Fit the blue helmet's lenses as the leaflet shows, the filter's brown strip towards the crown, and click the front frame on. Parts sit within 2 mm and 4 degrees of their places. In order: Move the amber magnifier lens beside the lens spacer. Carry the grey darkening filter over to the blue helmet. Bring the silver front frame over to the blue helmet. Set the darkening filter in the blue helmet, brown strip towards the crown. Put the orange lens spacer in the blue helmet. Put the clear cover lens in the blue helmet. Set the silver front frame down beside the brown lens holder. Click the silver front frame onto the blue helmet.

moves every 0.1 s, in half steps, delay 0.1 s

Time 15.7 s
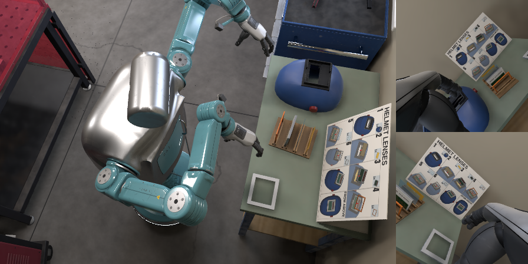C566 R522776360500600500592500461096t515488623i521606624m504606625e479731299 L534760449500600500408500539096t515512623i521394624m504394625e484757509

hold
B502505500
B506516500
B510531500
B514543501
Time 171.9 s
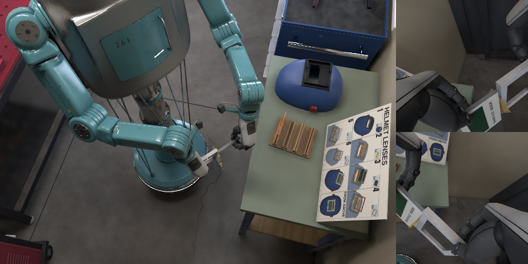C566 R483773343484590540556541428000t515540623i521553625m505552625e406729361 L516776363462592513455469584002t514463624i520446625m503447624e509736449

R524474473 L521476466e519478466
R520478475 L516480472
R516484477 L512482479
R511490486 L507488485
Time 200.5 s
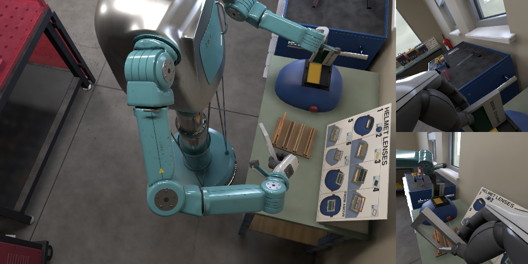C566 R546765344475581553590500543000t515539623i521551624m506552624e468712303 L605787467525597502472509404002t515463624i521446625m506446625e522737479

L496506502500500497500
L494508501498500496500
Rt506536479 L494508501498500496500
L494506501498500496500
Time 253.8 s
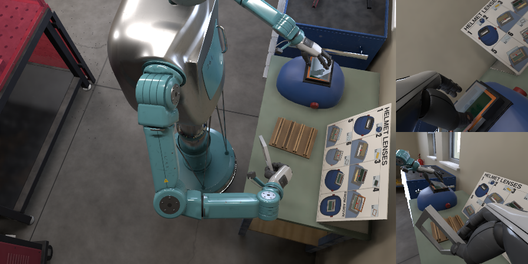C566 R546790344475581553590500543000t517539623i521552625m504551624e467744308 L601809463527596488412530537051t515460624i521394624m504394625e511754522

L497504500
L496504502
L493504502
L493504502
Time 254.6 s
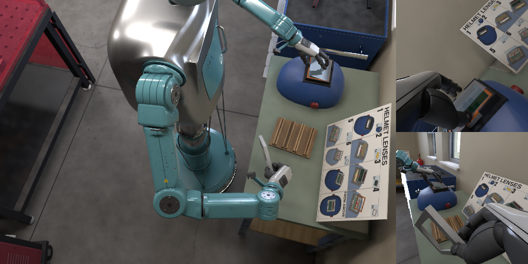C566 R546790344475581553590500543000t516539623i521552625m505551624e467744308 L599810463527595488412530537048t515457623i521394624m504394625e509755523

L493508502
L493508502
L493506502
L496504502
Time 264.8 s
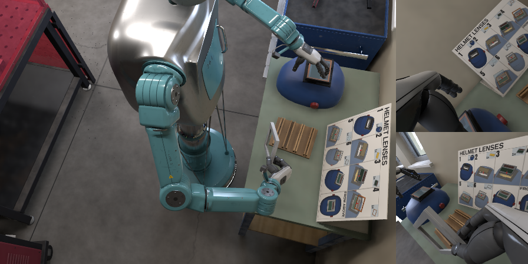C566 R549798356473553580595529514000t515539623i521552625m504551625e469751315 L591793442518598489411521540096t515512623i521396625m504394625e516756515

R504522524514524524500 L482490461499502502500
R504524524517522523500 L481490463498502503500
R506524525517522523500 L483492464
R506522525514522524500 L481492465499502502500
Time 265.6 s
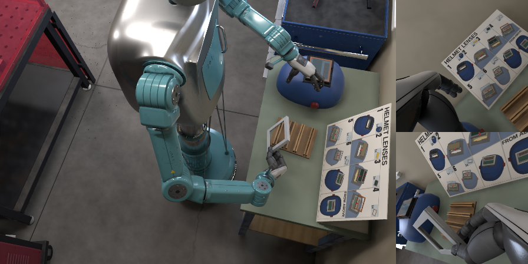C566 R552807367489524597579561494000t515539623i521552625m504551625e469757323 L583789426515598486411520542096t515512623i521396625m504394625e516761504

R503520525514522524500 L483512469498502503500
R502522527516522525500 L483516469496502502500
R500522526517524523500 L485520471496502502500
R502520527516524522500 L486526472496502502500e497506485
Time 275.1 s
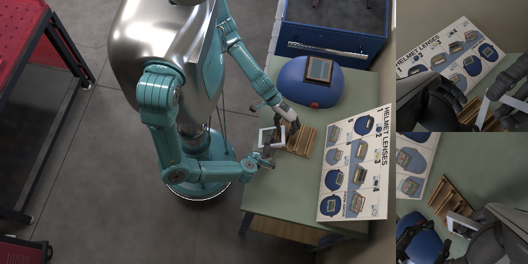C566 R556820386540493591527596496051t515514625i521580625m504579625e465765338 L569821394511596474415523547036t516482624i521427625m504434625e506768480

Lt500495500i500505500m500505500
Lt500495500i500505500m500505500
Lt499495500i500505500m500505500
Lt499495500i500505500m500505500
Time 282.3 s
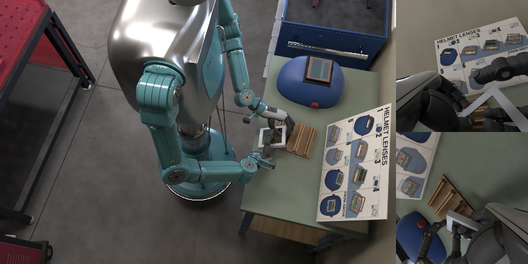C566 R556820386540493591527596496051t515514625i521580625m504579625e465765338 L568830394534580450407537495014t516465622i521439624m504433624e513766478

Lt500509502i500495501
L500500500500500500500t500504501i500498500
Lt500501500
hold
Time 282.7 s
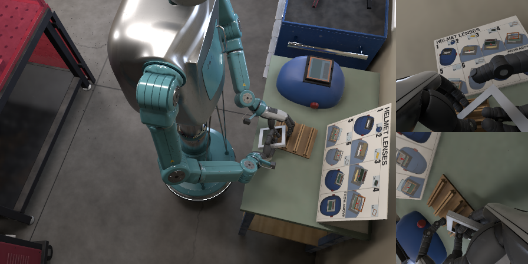C566 R556820386540493591527596496051t515514625i521580625m504579625e465765338 L568830394535580451407537495025t515473624i521433625m504433625e513766477

Lt500496500i500502500m500503500
L501498498502504501500t500495500i500504500m500505500
L502498497502510504500i500504500m500505500
L502498497502508504500t500496500i500505500m500506500
Lt500496500i500505500m500506500
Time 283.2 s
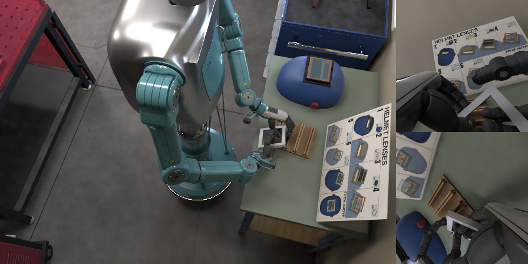C566 R556820386540493591527596496051t515514625i521580625m504579625e465765338 L568830393532581451407536499017t515469624i521437625m504438626e514766478

Lt500496500i500505500m500506500
Lt500501500i500505500m500501499
Li500505500
Lt500493498i500503499m500503499
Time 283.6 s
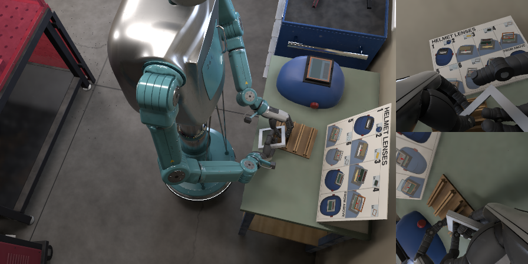C566 R556820386540493591527596496051t515514625i521580625m504579625e465765338 L568830393530581451406535500011t515468625i521442626m504442626e514766479

Lt501485496i500505498m500506499
Lt502480494i499507496m500507498
Lt502483495
Lt501488496i499508497m500507497
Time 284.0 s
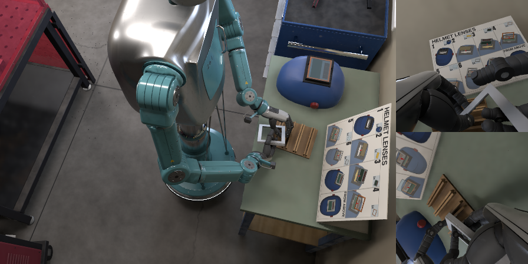C566 R556820386540493591527596496051t515514625i521580625m504579625e465765338 L568830393531581451406535500003t516462623i521444625m504444626e514766479

Li500509497
hold
hold
hold
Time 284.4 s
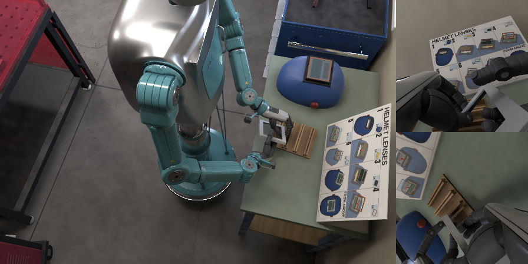C566 R556820386540493591527596496051t515514625i521580625m504579625e465765338 L568830393531581451406535500001t516461623i521445625m504445625e514766479

hold
L500498500
L502496501
L500494503
L502494504
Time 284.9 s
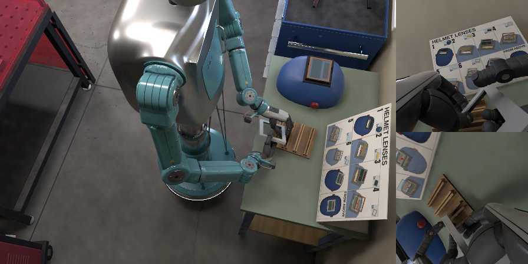C566 R556820386540493591527596496051t515514625i521580625m504579625e465765338 L569829393531581451406535500001t516461623i521445625m504445625e514766479

L502494504
L503494502
L502494501t500490497i499508497m501507496
hold
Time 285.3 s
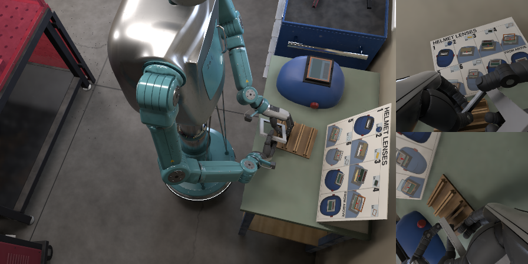C566 R556820386540493591527596496051t515514625i521580625m504579625e465765338 L569828394530581451406535500001t516461623i521445625m504445625e514766480

hold
hold
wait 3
R499496494
R499492489
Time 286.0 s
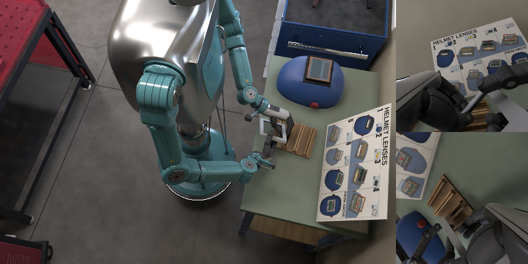C566 R556820386540493591527596496051t515514625i521580625m504579625e465765338 L569828394531581451406535500001t516462624i520445624m504445625e514766481

R496486479
R495480471
R496476466
R494478465
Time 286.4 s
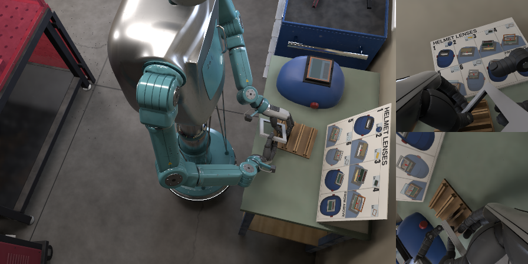C566 R555816381541493591527596496051t515514625i521580625m504579625e463764335 L569828394531581451406535500001t516462624i520445624m504445625e514766481

R496478466
R496478469
R497482478
R498490486
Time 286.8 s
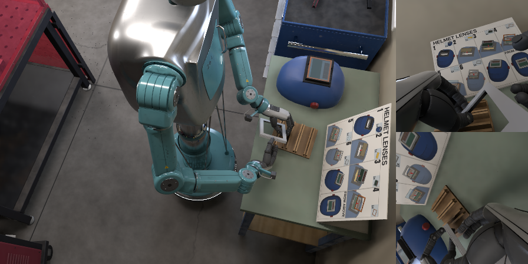C566 R554812374541493591527596496051t515514625i521580625m504579625e461761330 L569828394531581451406535500001t516462624i520445624m504445625e514766481

R501496493
hold
Lt499490496i500507497m500507496
hold
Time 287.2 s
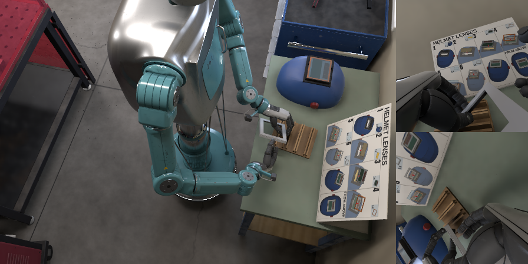C566 R554811373541493591527596496051t515514625i521580625m504579625e461760328 L569828394531581451406535500001t516462624i520445624m504445625e514766481

hold
L502494504502500497500
L507486508505500496500
L511476511508502493500
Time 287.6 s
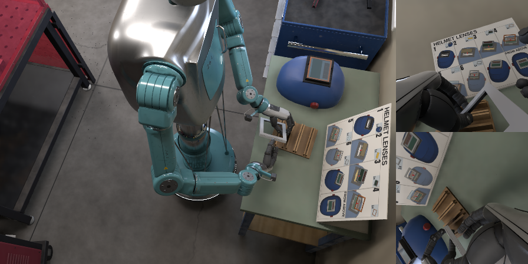C566 R554811373541493591527596496051t515514625i521580625m504579625e461760328 L569827394532582452407536501001t515462623i521445624m504446624e514766481

L516468515510502490500
L518462519513502487500
L519460517514502485500e518492522
L521460519515502487500
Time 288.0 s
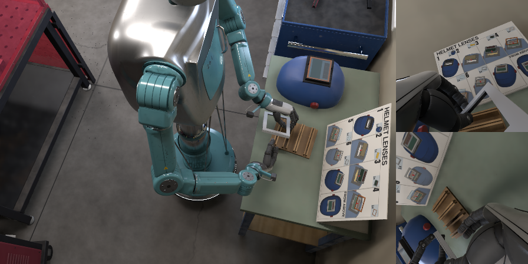C566 R554811373540493591527596496051t515514625i521580625m504579625e461760328 L573820398537583458410543505001t515462623i521445624m504446624e516765485

L521460519514502488500
L521460522513500487500
L523462526513500487500
L528468529513502487500
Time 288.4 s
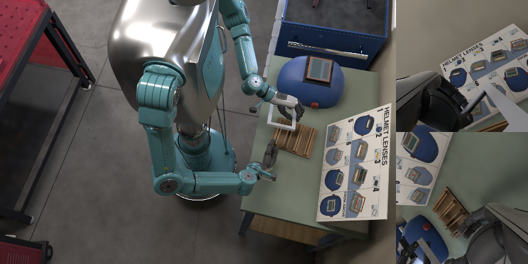C566 R554811373540493591527596496051t515514625i521580625m504579625e461761328 L578811403545582466415551511001t515462623i521445624m504446624e520763490

L535474537511500489500
L537480544510500490500e520484530
L538482549510500490500e521480534
L541484552510498490500
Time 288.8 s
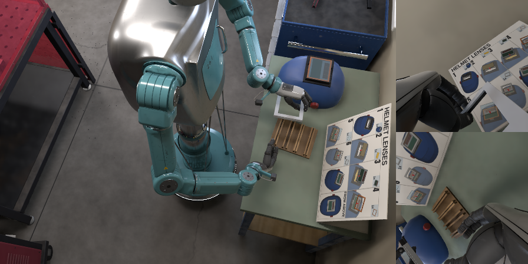C566 R554811373540493591527596496051t515514625i521580625m504579625e461760328 L585806412552581473419557516001t515462623i521445624m504446624e523761496

L543484549510498490500
L542484547510498490500
L542482547510500490500
L542484550510500490500
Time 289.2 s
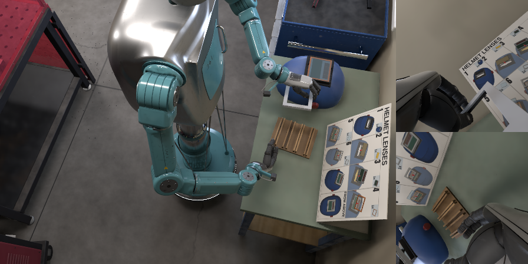C566 R554811373541493591527596496051t515514625i521580625m504579625e461760328 L595802422558579479423561519001t515462623i521445624m504446624e526757503

L542486550510498490500
L538490549509498492500t499491497m501508496e515480527
L533494546506500495500
L528500542504500495500
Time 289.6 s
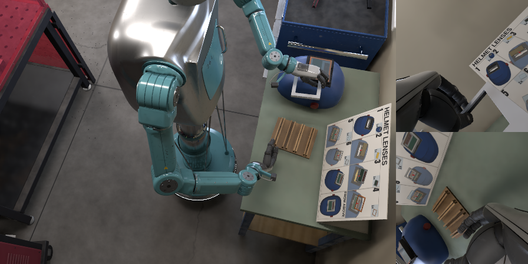C566 R554811373541493591527596496051t515514625i521580625m504579625e461760328 L603799433563576485427565523001t515462623i521445624m504446624e529753509

L524506541504500495500
L522510540
L525510540502498497500
L525510540502498497500
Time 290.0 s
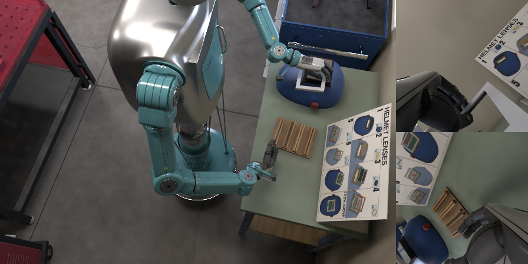C566 R554811373540493591527596496051t515514625i521580625m504579625e461760328 L609801442565575487429566525001t515462623i521445624m504446624e530750513

L525510542502500497500
L525510542502500497500
L525510542e507488511
L525508540502500497500
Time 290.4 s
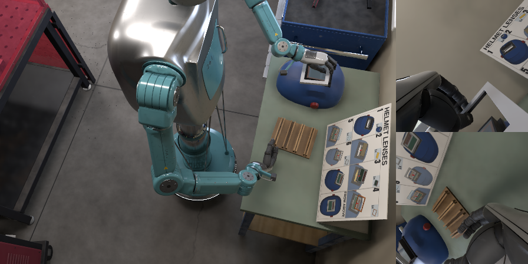C566 R554811373540493591527596496051t515514625i521580625m504579625e461760328 L615803451567573488431567526001t515462623i521445624m504446624e529749516

L523506536
L516506525501500498500
L511504516
L504502508
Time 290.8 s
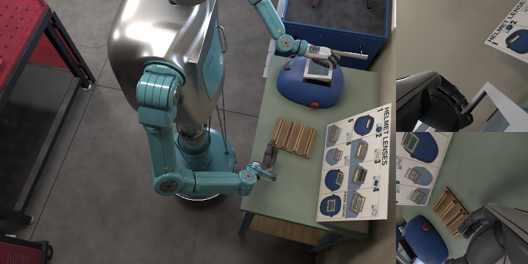C566 R554811373541493591527596496051t515514625i521580625m504579625e461760328 L619804458568572489432568527001t515462623i521445624m504446624e531747517

hold
L500500500
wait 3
L500502500
L500504500503500500500
L501506498
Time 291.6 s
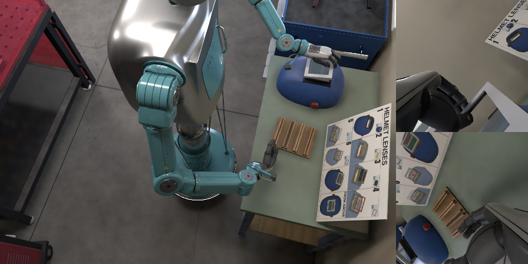C566 R554811373540493591527596496051t515514625i521580625m504579625e461760328 L619804458568572489432568527001t515462623i521445624m504446624e531747517

L501506498
L501504498
L501506498
L501506498
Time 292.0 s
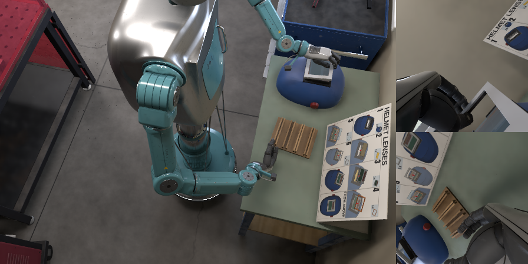C566 R554811373541493591527596496051t515514625i521580625m504579625e461760328 L620806458568572490432568527001t515462623i521445624m504446624e531748516

L500506500
L500506500
L500506500
L503504500
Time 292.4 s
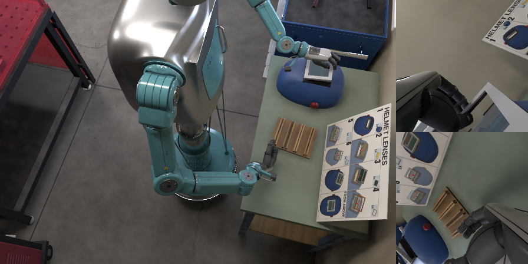C566 R554811373541493591527596496051t515514625i521580625m504579625e461760328 L620807458568572490432568527001t515462623i521445624m504446624e531748515

L503504500
hold
hold
hold
L500498500503500500500
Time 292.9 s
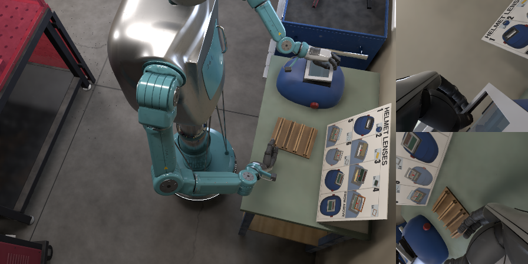C566 R554811373540493591527596496051t515514625i521580625m504579625e461760328 L620808458568572490432568527001t515462623i521445624m504446624e531749514

L499498502504500498500
L499496502506498499500
L499496502506498499500
L500496500506498499500
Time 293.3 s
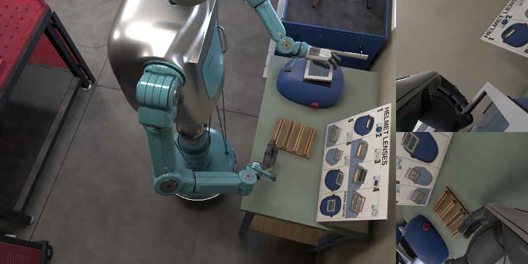C566 R554811373540493591527596496051t515514625i521580625m504579625e461760328 L620807458569572493432567529001t515462623i521445624m504446624e531748515

L500496500504500498500t500491497i500506498m500508495
hold
L500498500501500498500
hold
